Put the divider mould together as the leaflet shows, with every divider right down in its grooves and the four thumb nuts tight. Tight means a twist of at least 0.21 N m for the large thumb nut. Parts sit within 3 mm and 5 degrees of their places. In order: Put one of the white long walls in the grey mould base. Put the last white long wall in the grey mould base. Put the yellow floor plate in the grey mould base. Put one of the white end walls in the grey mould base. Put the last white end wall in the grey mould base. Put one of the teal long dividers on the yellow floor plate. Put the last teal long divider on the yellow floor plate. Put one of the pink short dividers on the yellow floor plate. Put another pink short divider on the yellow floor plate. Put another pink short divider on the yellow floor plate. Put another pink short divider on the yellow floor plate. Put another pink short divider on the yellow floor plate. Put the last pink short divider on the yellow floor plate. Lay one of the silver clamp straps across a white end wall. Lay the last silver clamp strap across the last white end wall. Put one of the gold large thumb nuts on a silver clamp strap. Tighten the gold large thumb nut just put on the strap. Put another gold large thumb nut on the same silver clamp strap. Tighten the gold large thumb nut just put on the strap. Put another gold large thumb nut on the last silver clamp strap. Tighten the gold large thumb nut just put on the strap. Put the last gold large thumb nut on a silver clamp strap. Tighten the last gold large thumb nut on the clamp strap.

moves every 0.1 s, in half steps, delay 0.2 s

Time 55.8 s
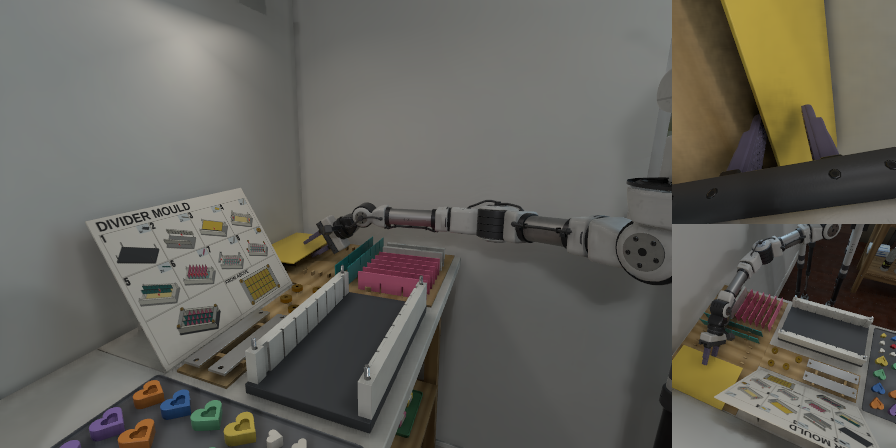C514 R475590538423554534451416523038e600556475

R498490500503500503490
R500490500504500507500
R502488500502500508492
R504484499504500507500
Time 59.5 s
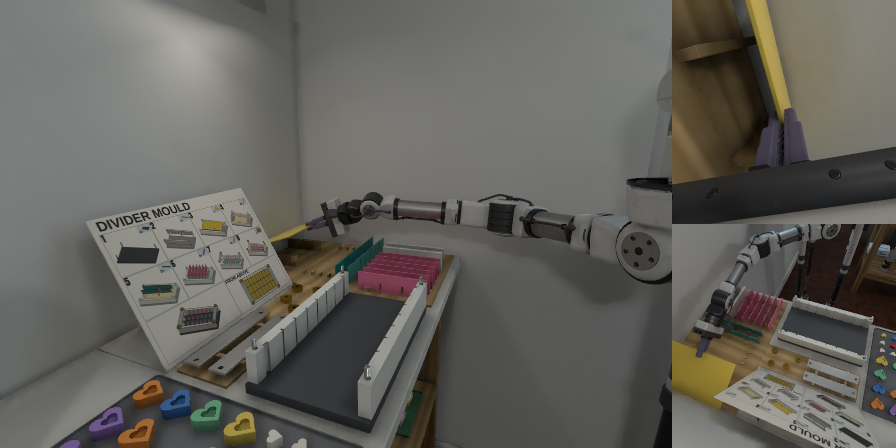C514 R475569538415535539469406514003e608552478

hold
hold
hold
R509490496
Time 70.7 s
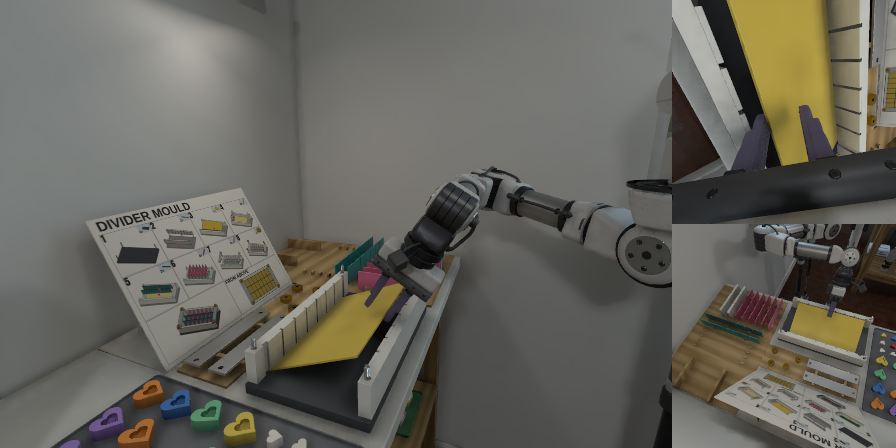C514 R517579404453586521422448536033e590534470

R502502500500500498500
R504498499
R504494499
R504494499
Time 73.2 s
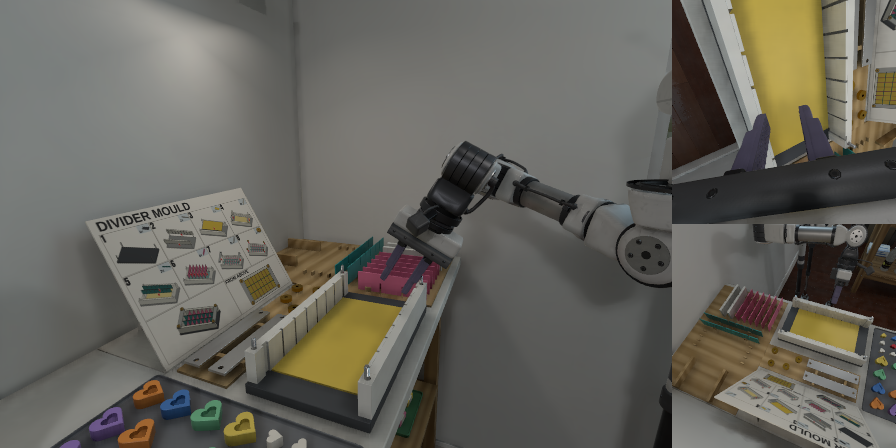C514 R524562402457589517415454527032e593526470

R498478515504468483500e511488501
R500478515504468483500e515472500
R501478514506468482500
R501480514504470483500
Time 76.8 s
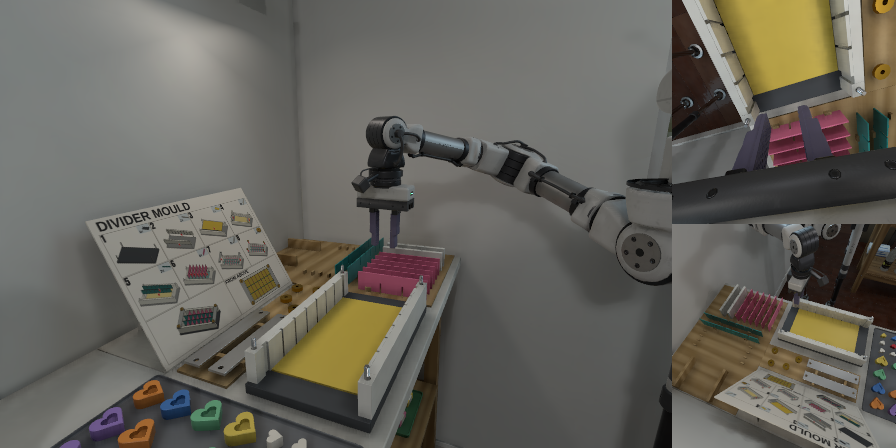C514 R524558440499600501413498550031e606520474

R501504512498510499500
R500502508500506500500
hold
R500500502
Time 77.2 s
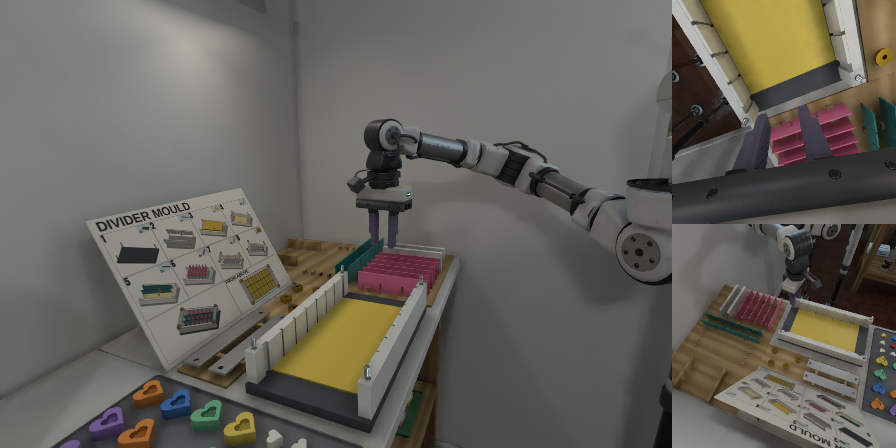C514 R524559443499600499418500557031e607521474

hold
hold
R502502510500506500500
R507502521500512500500
R515502533500518500500
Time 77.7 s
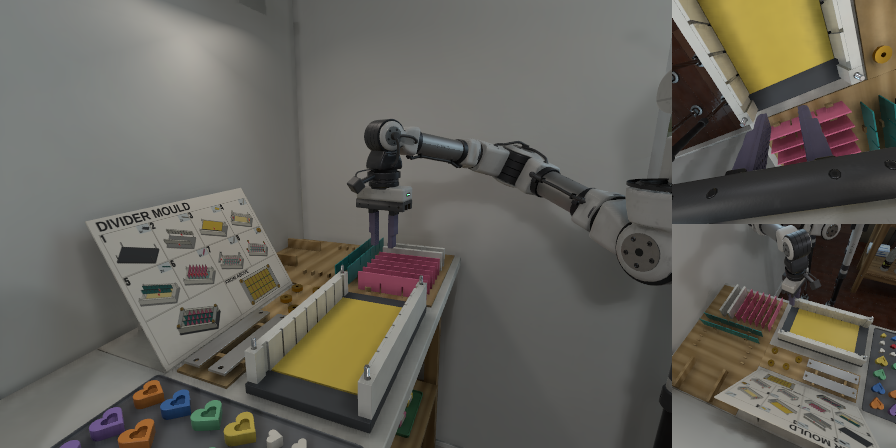C514 R524559444499600500418499558031e608521474

R518504541500522500500
R520504548500528500500
R522504556500532498500
R528504561500534498500
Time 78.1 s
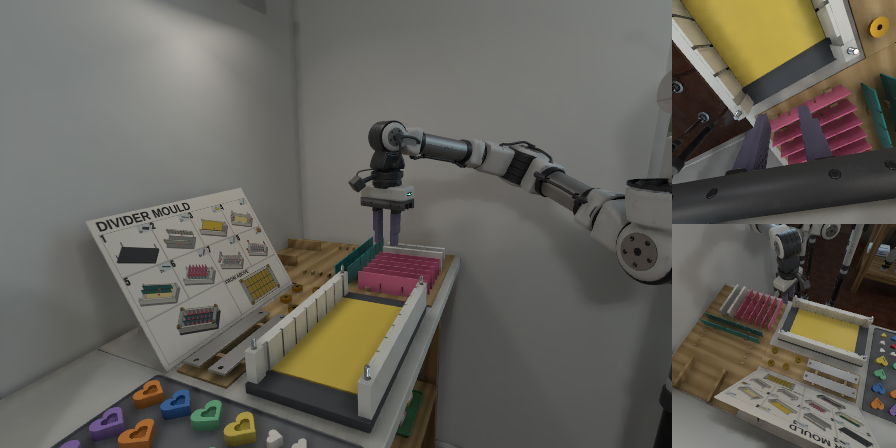C514 R528560452499600500429499570031e613521476

R531504564500536500500
R531506566500538500500
R530508569500538500500
R530510569500536500500
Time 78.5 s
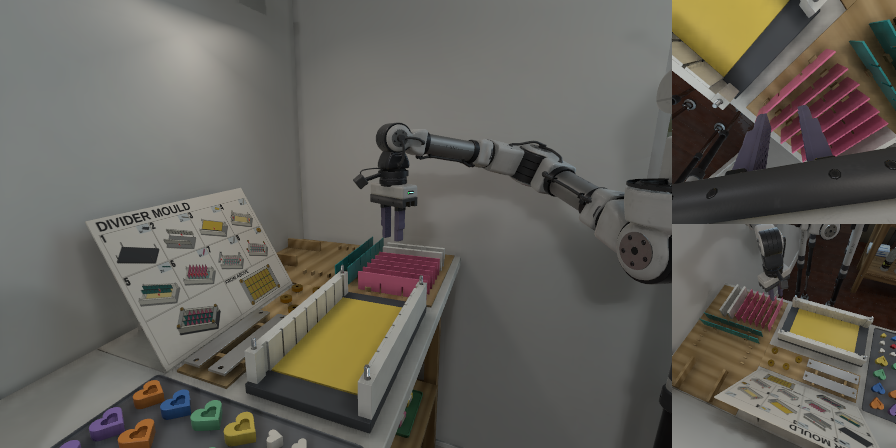C514 R534561465499600500449500586031e622521477

R529508567500536500500
R527508565500538500500
R527508565502538500500
R526510564502536500500
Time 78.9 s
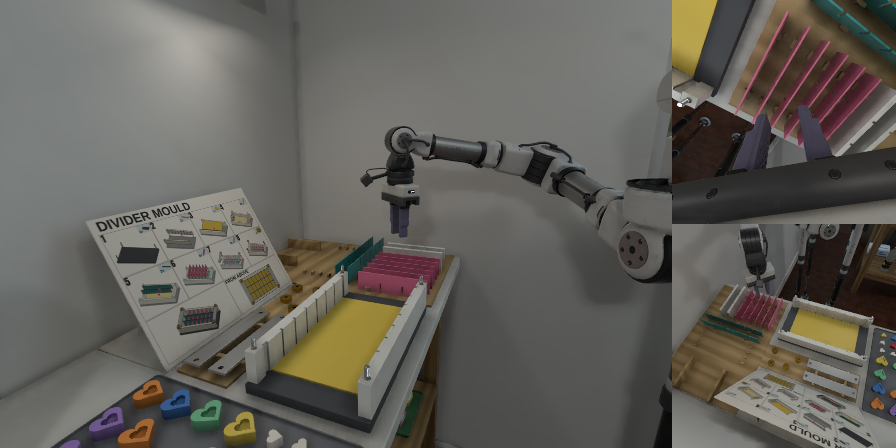C514 R540563479499600499473501596031e629521478

R528510563500536500500
R526510564500536500500
R526510564500536500500
R529510565502536500500
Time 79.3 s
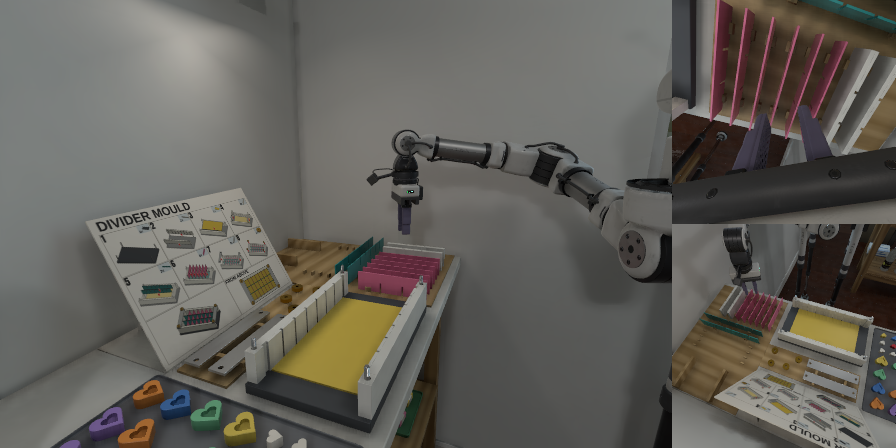C514 R545565493499600500499500600031e633522478

R529514565502536500500
R522526556500532500500
R517538545500528500500
R515546533500522500500
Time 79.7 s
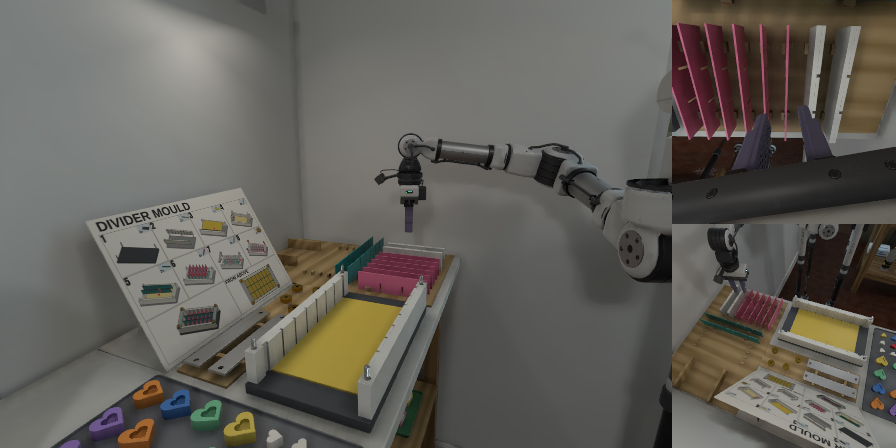C514 R551569506500600500527500596031e636523478

R513546526500518500500
R511542518500514500500
R507534513502512500500
R506526509502508500500
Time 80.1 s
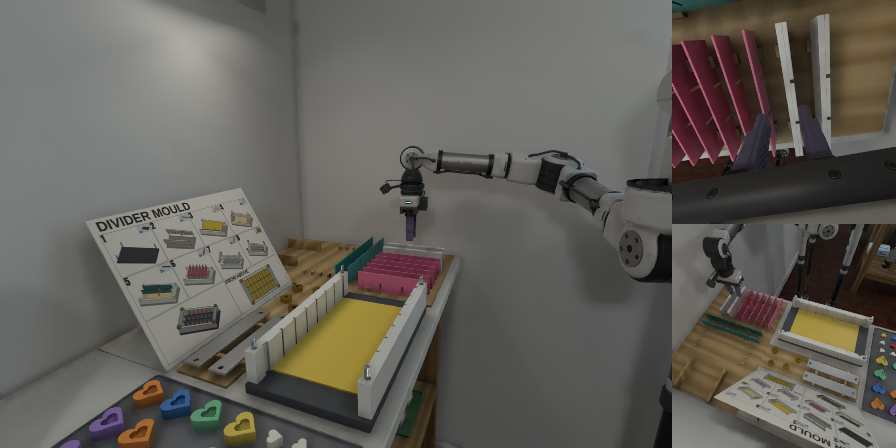C514 R553577511500600500537501593031e637528479

R504518507500506500500
R501510504
hold
hold
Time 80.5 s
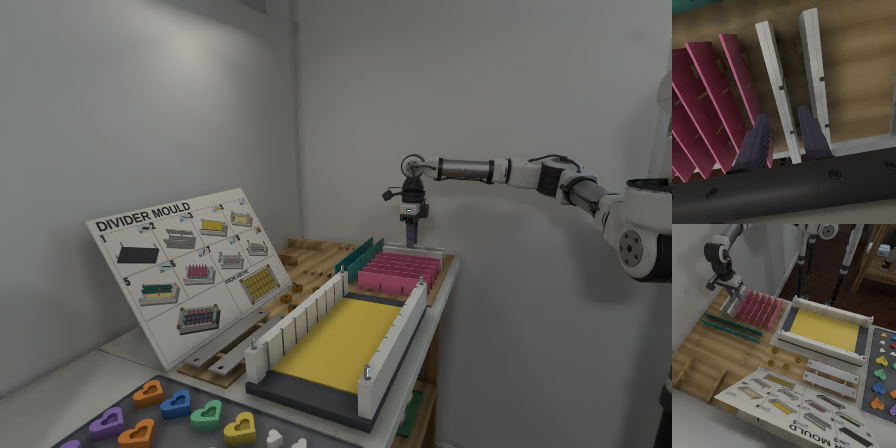C514 R554582513500600500542500591031e638529480

hold
R500510500500500500503
R502520500
R502532500
R500536500
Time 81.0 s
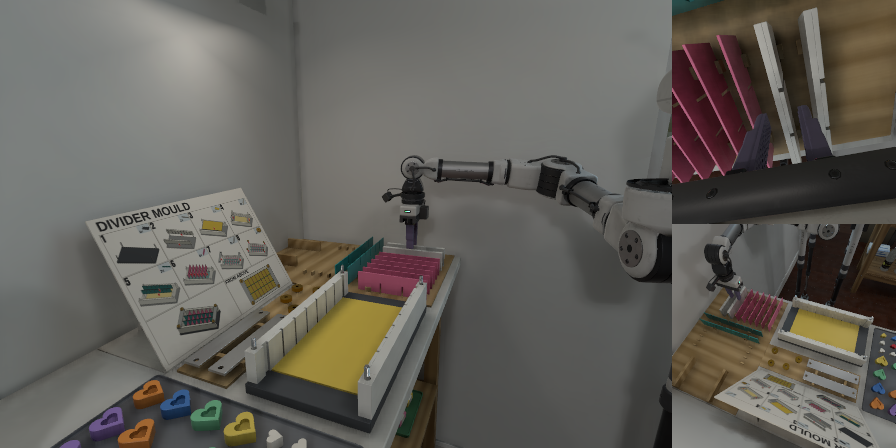C514 R554584513500600500542500591031e638530480

R498532500502500501503
R498526500502500501494
R498520500500500500500
R499516502
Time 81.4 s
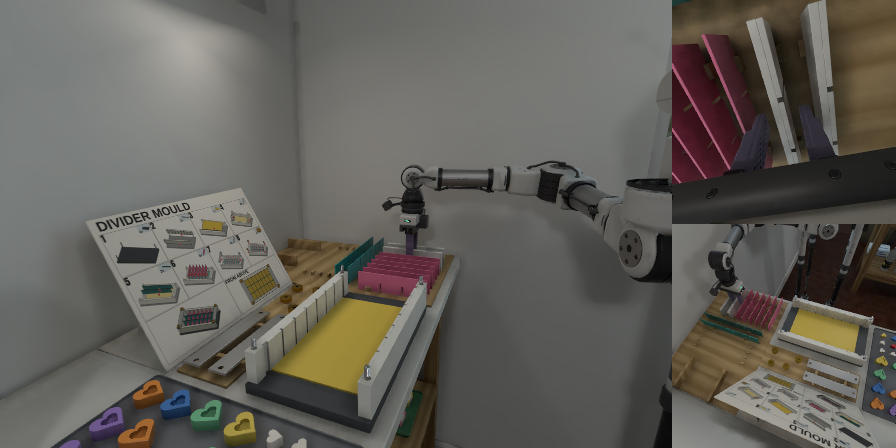C514 R554590513499600501542499591034e639533480

R500508502500500500504
hold
R500500500
R498500500500500500472
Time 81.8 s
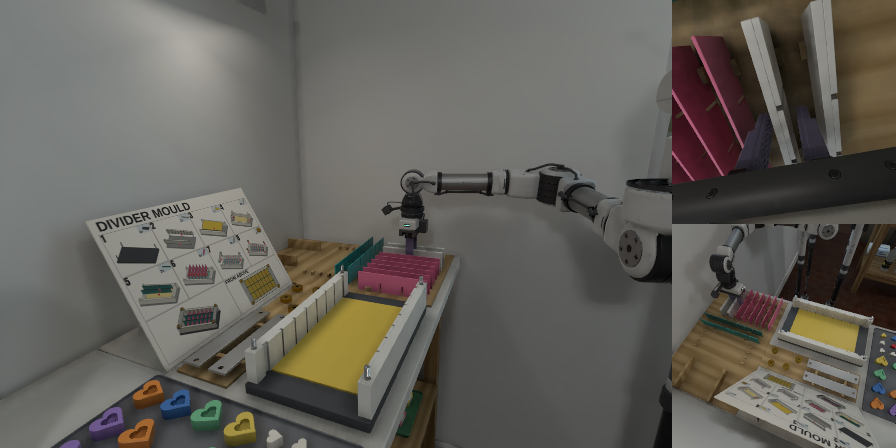C514 R554592513499600500542500591028e639535481

hold
hold
hold
hold
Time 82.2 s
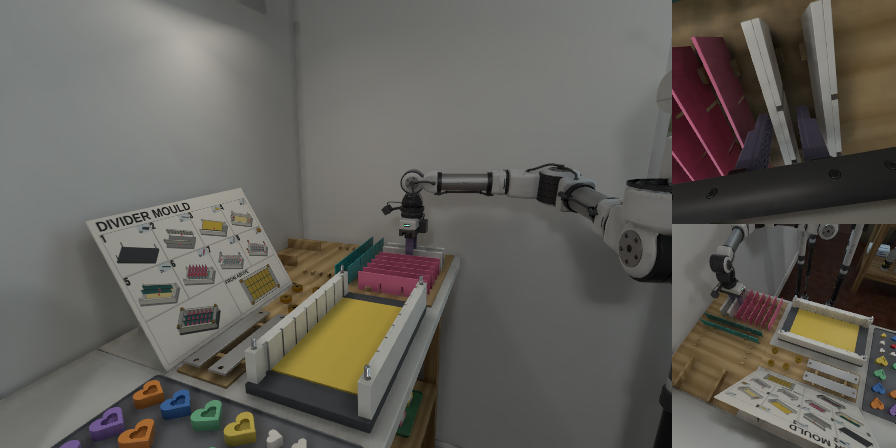C514 R554592513499600500542500591011e638535481

hold
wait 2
R502486500
R502472500
R500456498
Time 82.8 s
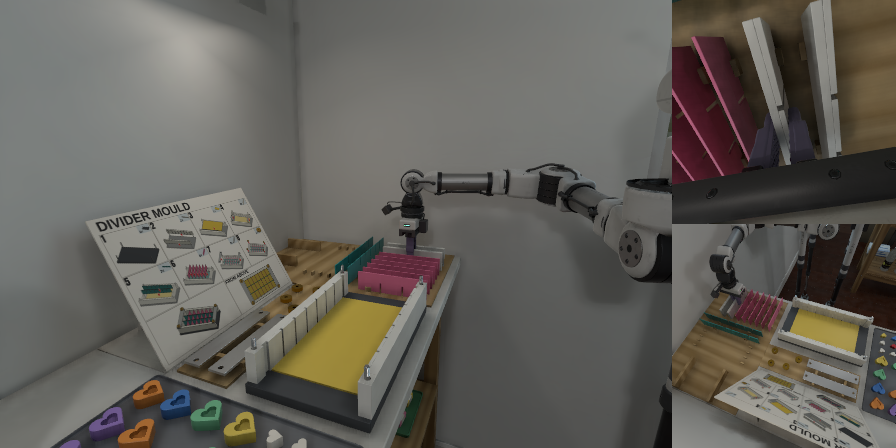C514 R554592513499600500542500591011e639534480

R498448499
R498442499
R502442500
R502444500
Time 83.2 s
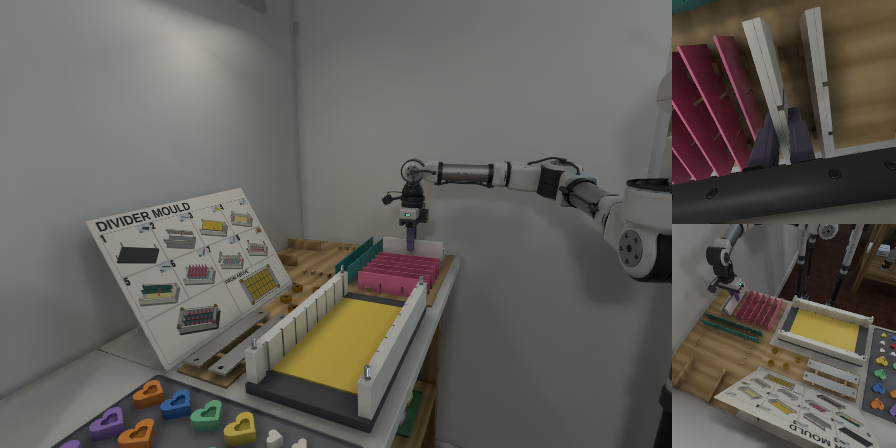C514 R554581513499600501542500591011e638529480

R502444500
R498450492
R494454485
R487466472
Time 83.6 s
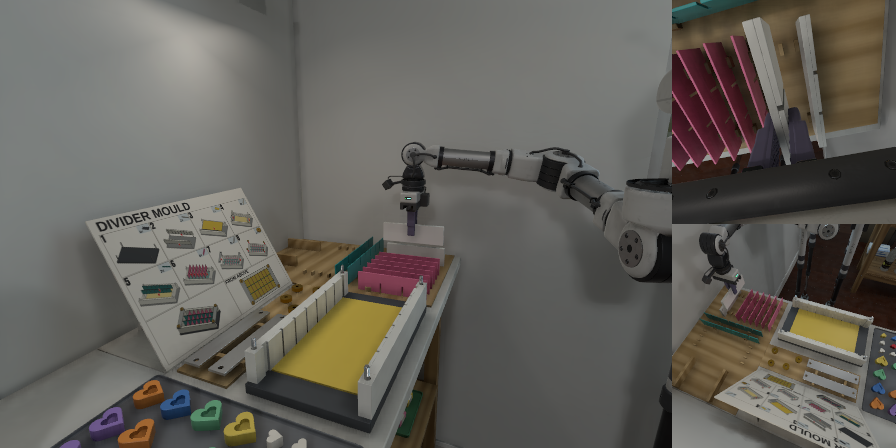C514 R554570512499600500542500591011e637524478

R480476460
R471488441
R465494424
R461498417
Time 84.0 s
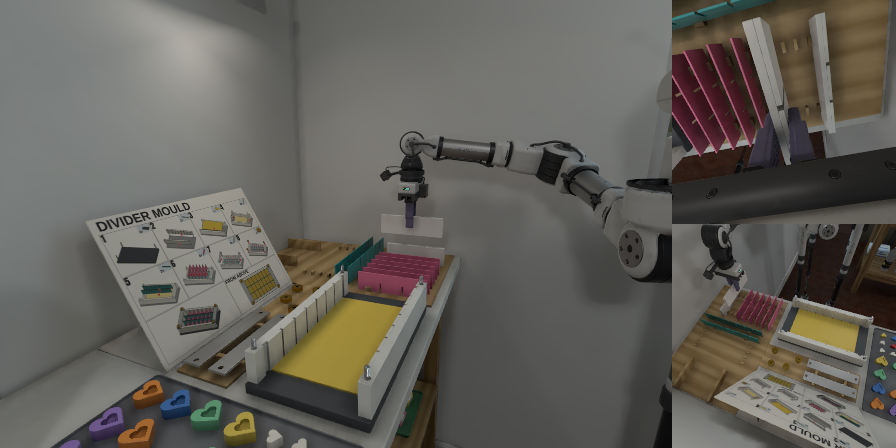C514 R550565504499600501542500591011e636520478

R461496417
R459496418
R456498416
R455500412
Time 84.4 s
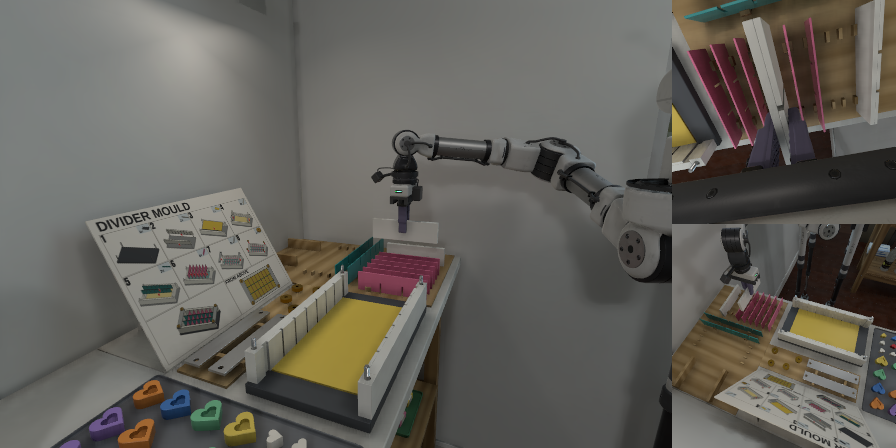C514 R542564487500600501542499591011e631518477

R459500411
R459500411
R459500411
R458502414
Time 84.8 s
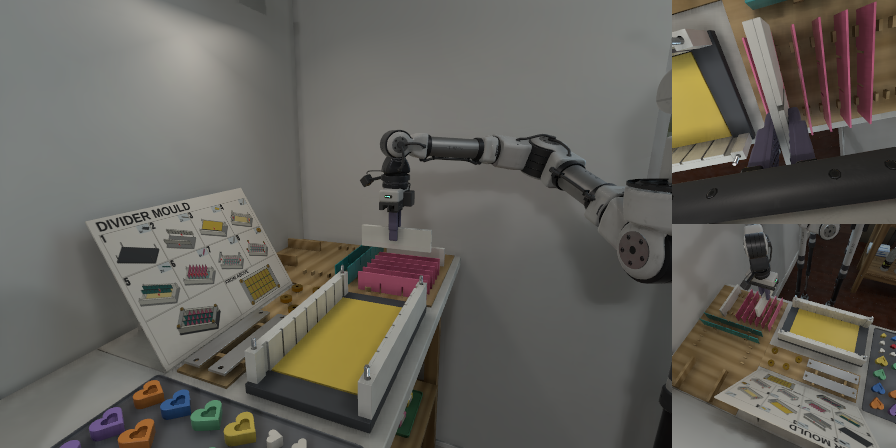C514 R533564469500600501542499591011e623516476

R459502418
R461502417
R462500415
R458498416
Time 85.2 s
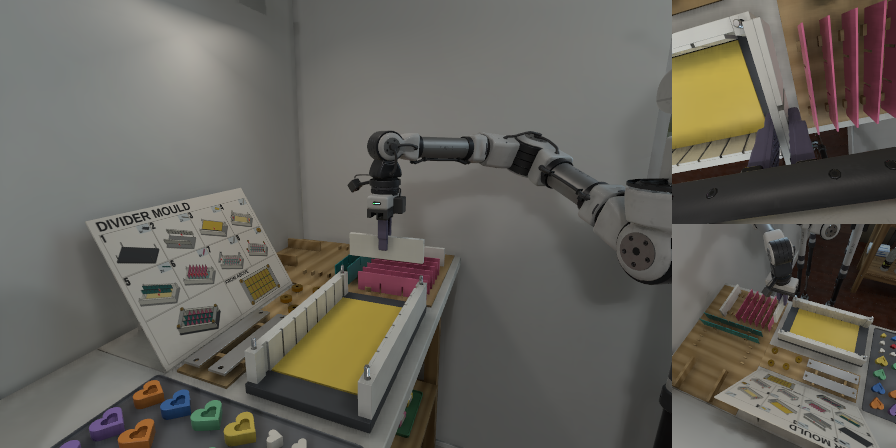C514 R525565451500600501542500591011e612514473

R454496415
R456496416e434504475
R460496415e431526480
R461496417
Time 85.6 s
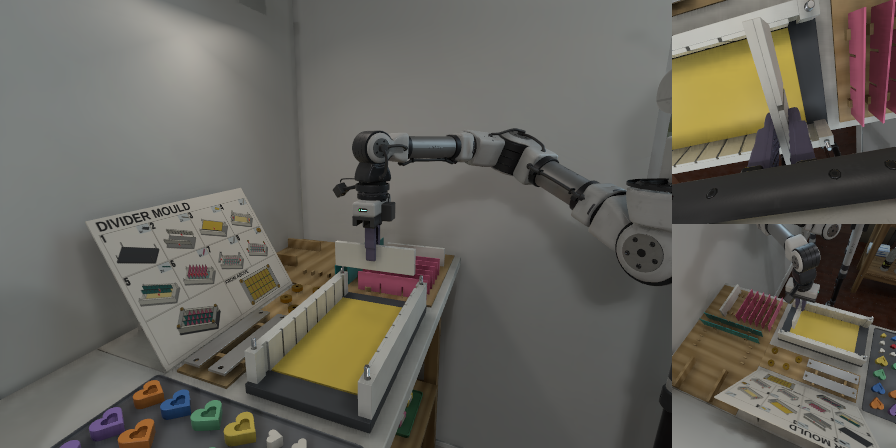C514 R516565434500600501542500591011e599513468

R460496415
R460494413
R459496411
R460496413
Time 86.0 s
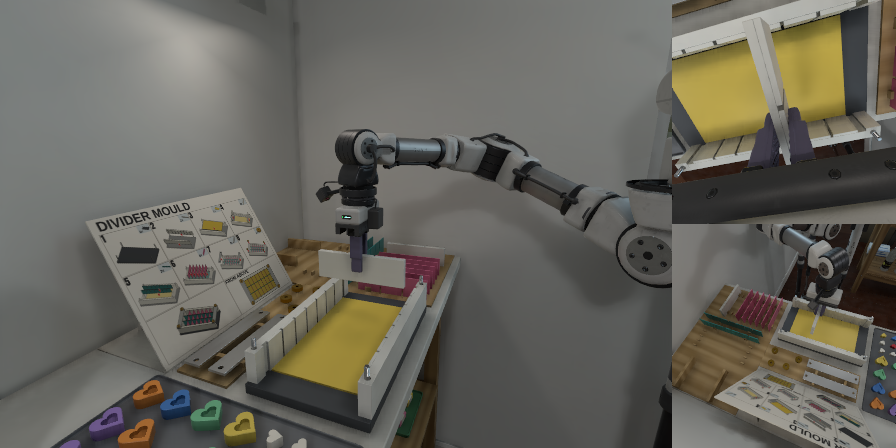C514 R508564416500600501542500591011e585514461

R460496415498498500500
R461500417
R461506417e441510447
R462506421
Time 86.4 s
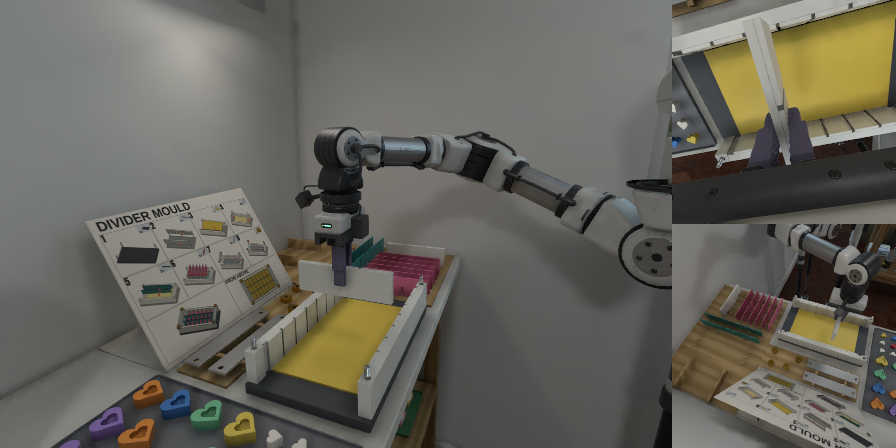C514 R499563398500600500541500591011e573514451

R463502427
R467500436
R473500443
R481506457
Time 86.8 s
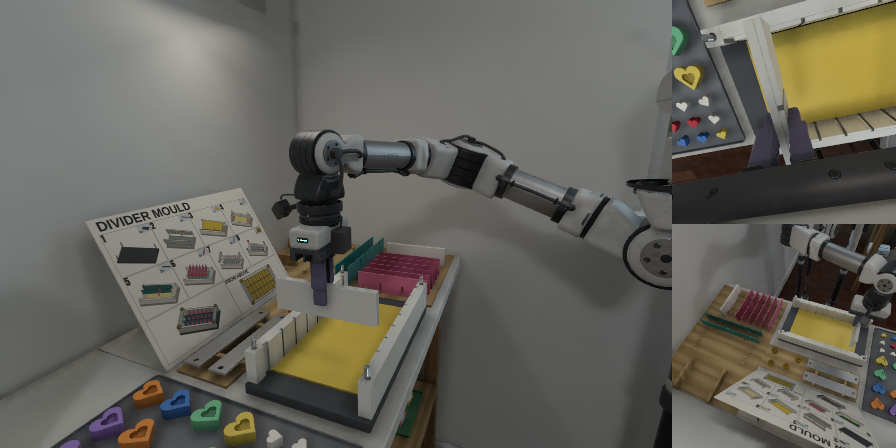C514 R492564383500600500541500591011e562515439

R486510470
R491516482
R493518487
R496524493
